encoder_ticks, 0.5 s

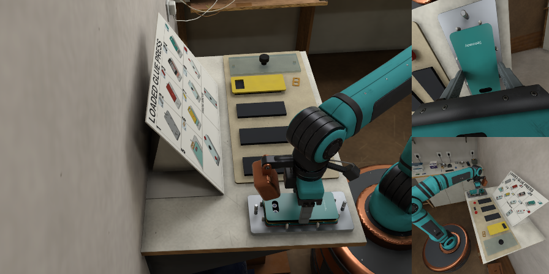R joints -53 -7 103 0 84 34, 382 418 48, 0 0 -100, -32 95 0, 71. Camera 380 974 832, 25 -64 -73, -95 -31 -5
1449,1971,3218,2045,3002,2435,71

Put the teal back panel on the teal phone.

1451,1971,3225,2047,2994,2434,69
